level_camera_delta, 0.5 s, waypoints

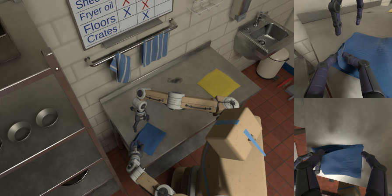R -81 1360 703, 1 99 -12, 69 8 72, 99, tips 0 -58 146, 0 57 147. L -112 1395 598, 3 43 90, 100 0 -3, 0, tips 0 6 146, 0 -9 149. Camera 2299, -3 83 56, 100 3 0

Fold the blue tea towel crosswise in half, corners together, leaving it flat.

R532491534486536496501t500500500i500501500 L500500500t500470481i500544468
